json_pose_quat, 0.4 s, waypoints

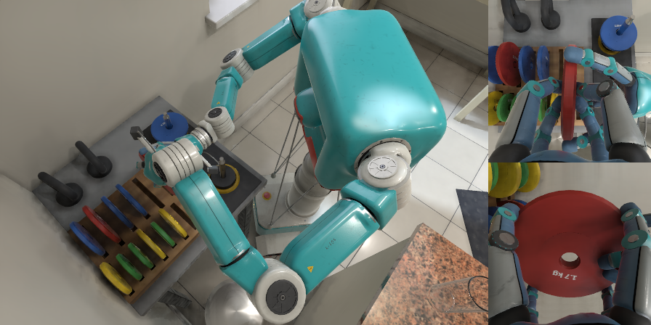R 546 142 979, 77 64 -4, 33 -35 87, 126, tips 0 -76 121, 76 0 121, 0 76 121, -75 0 121. L 545 150 1026, 38 -42 -82, -13 -91 40, 14, tips 0 12 121, 14 0 122, 0 -15 123, -15 0 122. Base. Camera 382 499 1670, -7 -47 -88, -99 11 2
{"right": {"position": [0.546, 0.142, 0.979], "rotation": [0.129, 0.460, 0.553, 0.683], "gripper": 0.126, "thumb": [0.000, -0.076, 0.121], "index": [0.076, 0.000, 0.121], "middle": [0.000, 0.076, 0.121], "ring": [-0.075, 0.000, 0.121]}, "left": {"position": [0.545, 0.150, 1.026], "rotation": [0.215, 0.954, -0.024, 0.207], "gripper": 0.014, "thumb": [0.000, 0.012, 0.121], "index": [0.014, 0.000, 0.122], "middle": [0.000, -0.015, 0.123], "ring": [-0.015, 0.000, 0.122]}, "base": [0.000, 0.000, 0.000]}

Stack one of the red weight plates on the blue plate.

{"right": {"position": [0.547, 0.143, 0.979], "gripper": 0.123, "thumb": [0.000, -0.046, 0.128], "index": [0.028, 0.000, 0.127], "middle": [0.000, 0.027, 0.127], "ring": [-0.031, 0.000, 0.127]}, "left": {"position": [0.544, 0.149, 1.028], "rotation": [0.220, 0.953, -0.026, 0.209], "gripper": 0.001, "thumb": [0.000, -0.004, 0.110], "index": [-0.013, 0.000, 0.102], "middle": [0.000, 0.015, 0.101], "ring": [0.015, 0.000, 0.101]}}
